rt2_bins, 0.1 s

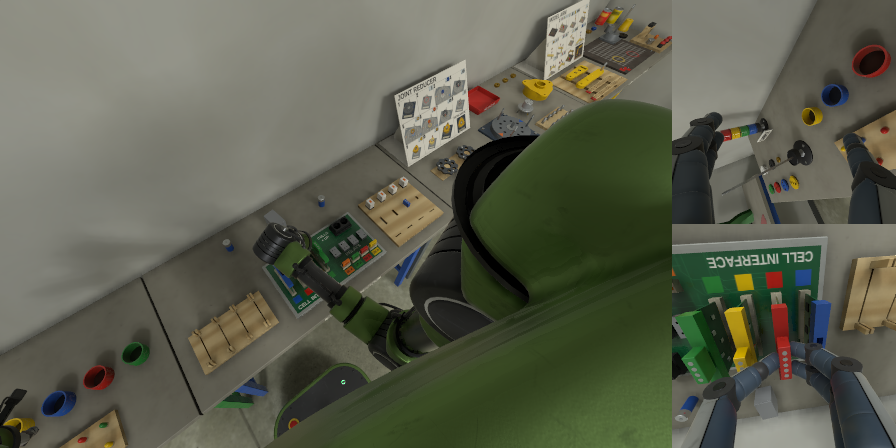R 472 -170 120, 18 10 -98, -3 99 9, 5, tips 0 -11 144, 12 12 146, -12 12 146. L 473 511 248, 63 47 -62, -50 -37 -78, 126, tips 0 75 145, 12 -74 147, -12 -74 147. Base. Head -37 57. Camera 88 -41 927, 43 -33 -84, -60 -80 0

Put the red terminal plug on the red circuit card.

0 128 128 126 128 128 128 255 128 128 128 128 128 128 128 128 128 128 128 128 128 128 128 0 128 128 128 128 128 128 128 128 128 128 128 128 128 128
